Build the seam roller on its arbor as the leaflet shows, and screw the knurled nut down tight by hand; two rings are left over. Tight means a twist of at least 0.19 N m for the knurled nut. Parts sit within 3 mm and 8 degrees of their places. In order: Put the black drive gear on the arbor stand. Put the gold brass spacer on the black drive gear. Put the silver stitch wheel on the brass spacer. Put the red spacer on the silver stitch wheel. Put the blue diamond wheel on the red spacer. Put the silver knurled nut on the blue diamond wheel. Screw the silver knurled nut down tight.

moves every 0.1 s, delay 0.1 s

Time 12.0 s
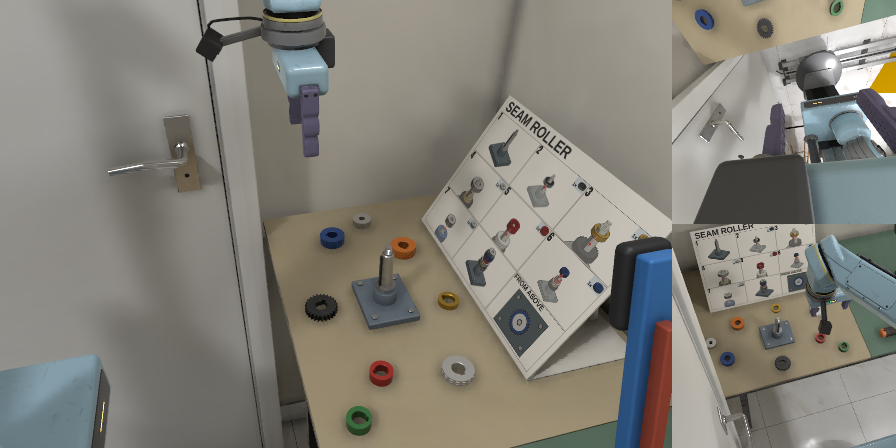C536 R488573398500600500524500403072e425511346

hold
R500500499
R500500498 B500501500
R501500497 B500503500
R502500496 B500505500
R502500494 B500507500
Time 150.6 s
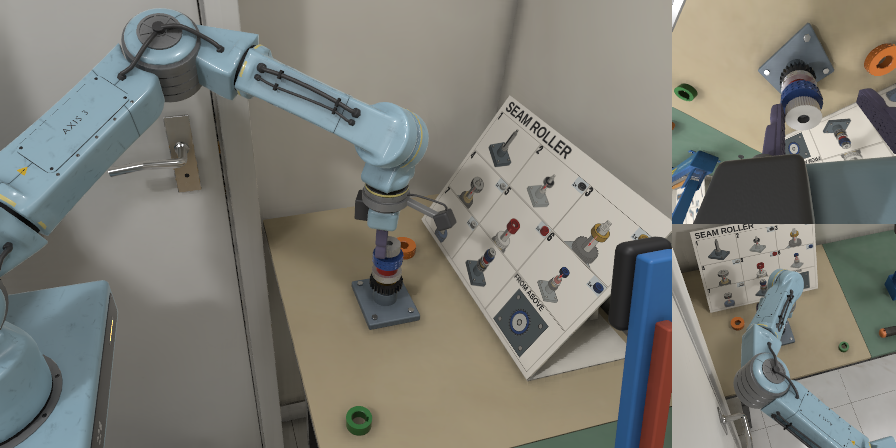C536 R517637414498600499522501598072e441564431

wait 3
R500500500501500499500
R501500500501500498500
hold
hold
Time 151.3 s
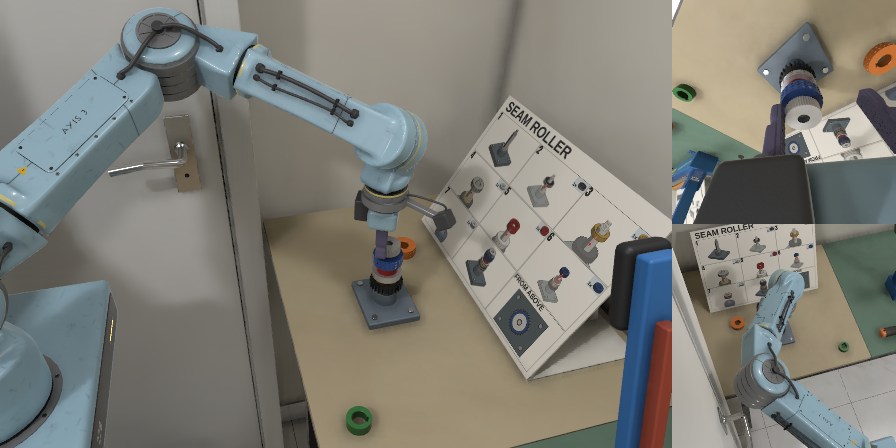C536 R517637414500600500522500598072e441563431

R500500500500497500500
R500500500500481500500
R500500500500465500500
R500500501500458500500
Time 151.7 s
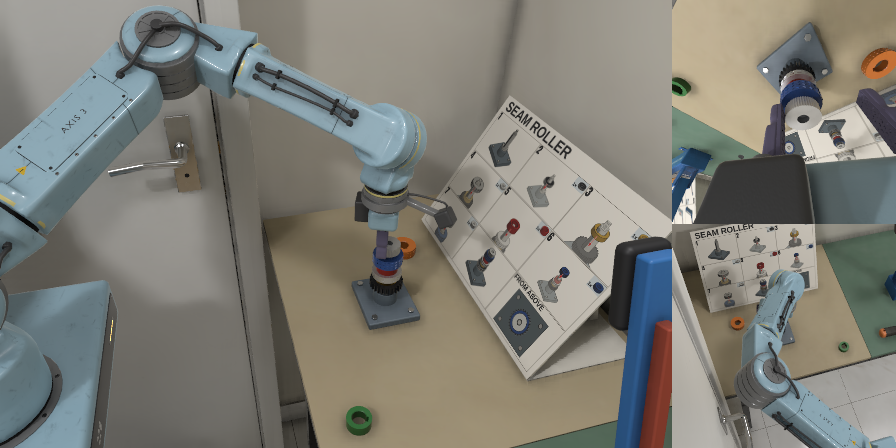C536 R517637413500600500503500600072e441560429

R500500501500456500500
R500500502501455500500
R500500502501455501500
R500500501500517500500
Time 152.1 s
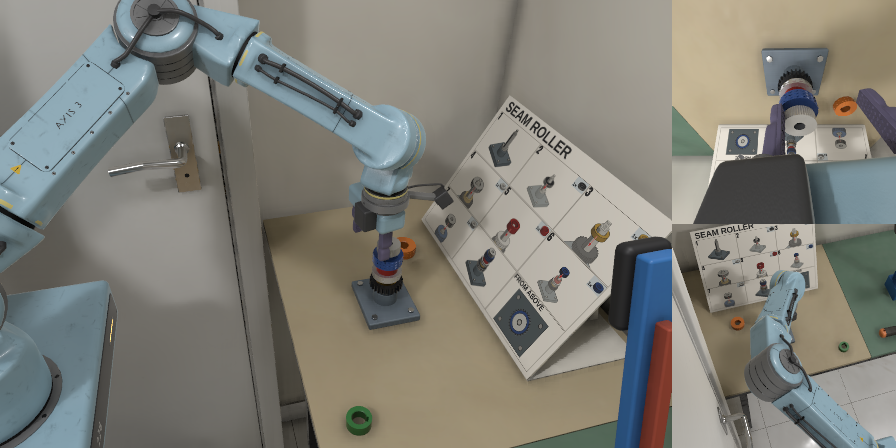C536 R517637412500600499441501580072e444552422

hold
hold
hold
hold
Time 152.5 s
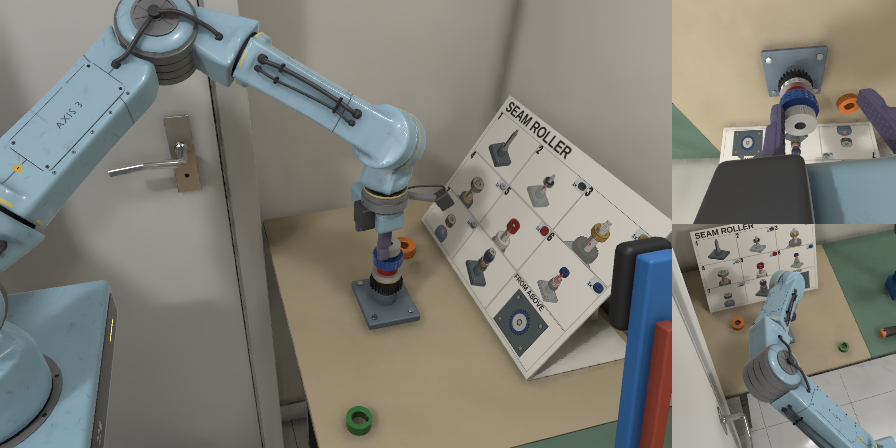C536 R517637412500600499462501592072e442555426

R500500501500501500500
R500500501500503500500
R500500501500504500500
R500500501500504500500
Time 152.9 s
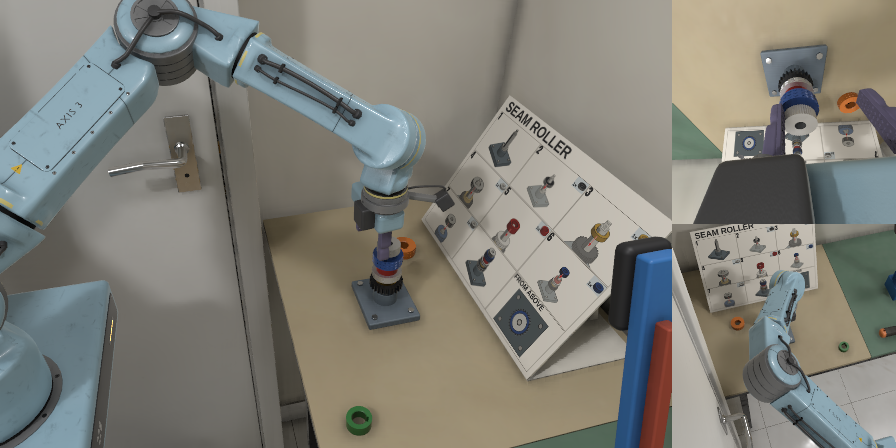C536 R517637413500600499464501593072e442556426

R500500501500504500500
R500501501500504500500
R500500501500504500500
R500500501500504500500
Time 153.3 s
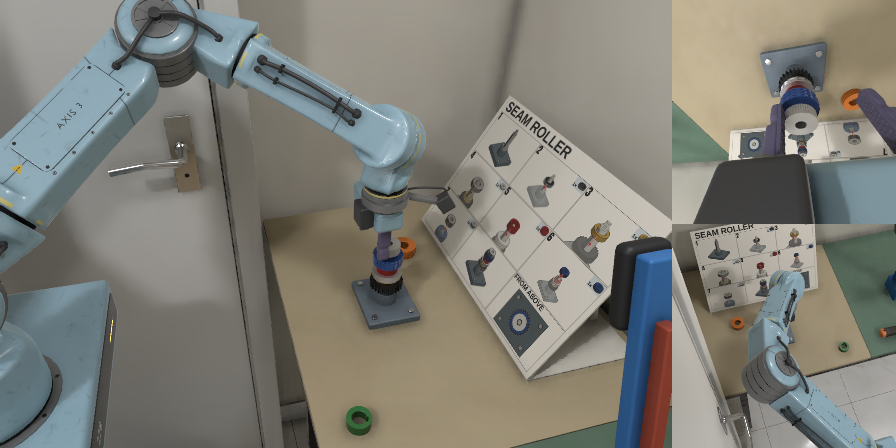C536 R517637413500600499470501596072e442557427

R500500501500503500500
hold
hold
R500500500
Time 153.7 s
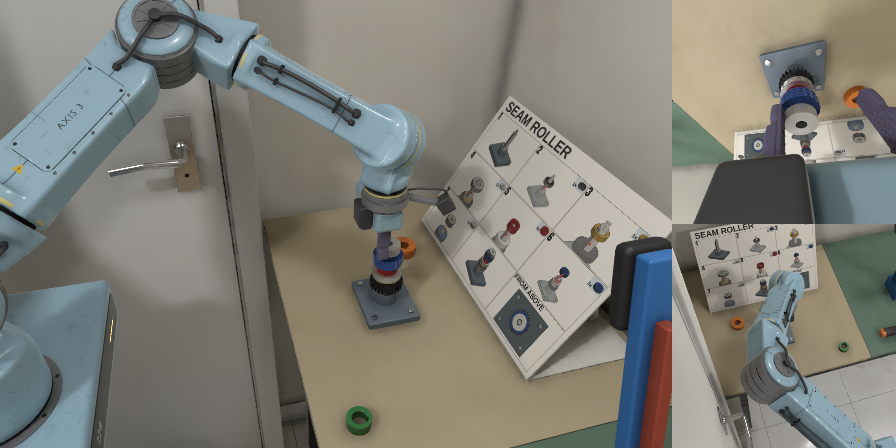C536 R517637413500600499474501597072e442557427

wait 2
R500498500
R500495500
R500493500
R500494500
R501495500
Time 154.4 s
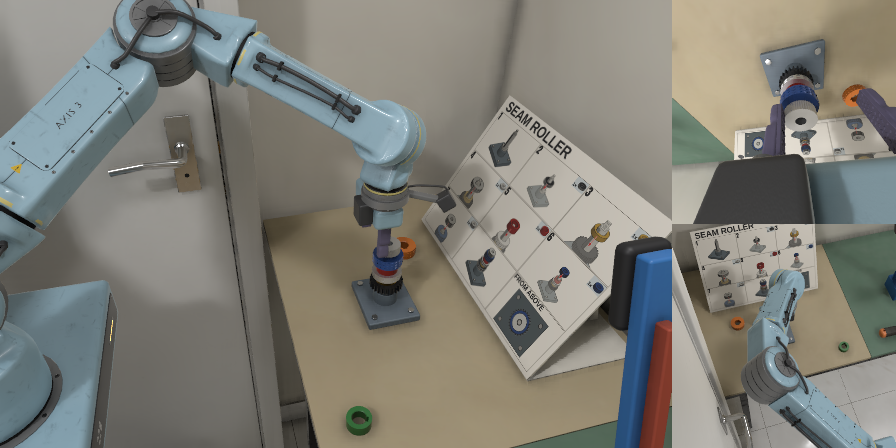C536 R517635413500600499474501597072e441556426

R501495500
hold
R500499499
hold
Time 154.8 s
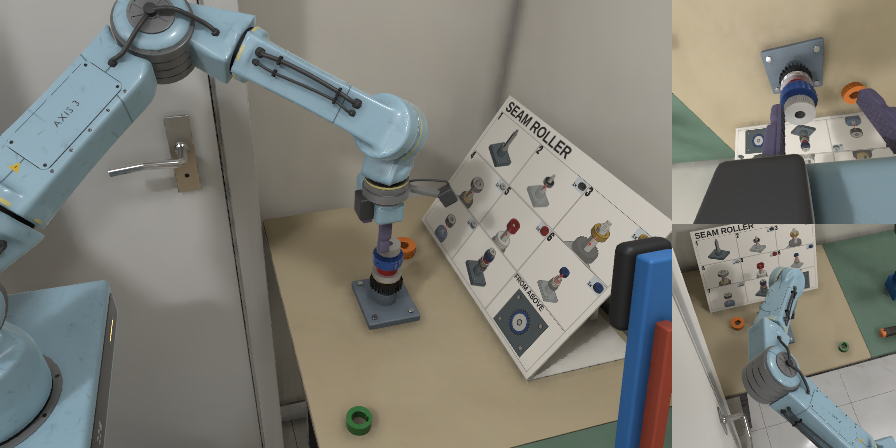C536 R517633413500600499474501596072e441555426

hold
R500500500500497500500
R500500500500482500500
R500500500500466500500
